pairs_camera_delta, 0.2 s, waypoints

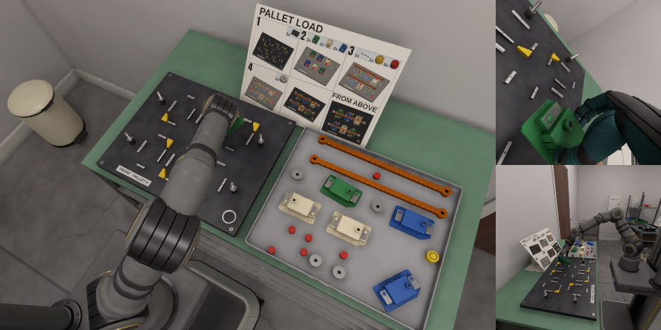R -74 -127 897, 30 27 92, -59 -70 40, 41, tips 14 7 105, 20 60 106, 5 61 105. Base. Camera 869, -7 -44 -90

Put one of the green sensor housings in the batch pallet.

position x=-62 y=-38 z=+28 rotation rx=-0.4 ry=-4.5 rz=-8.4 grip=-15 thumb thumb_x=+1 thumb_y=+18 thumb_z=-2 index index_x=-1 index_y=-11 index_z=-2 middle middle_x=+0 middle_y=-8 middle_z=-2 | base forward=+0 left=+0 turn_left=+0.0
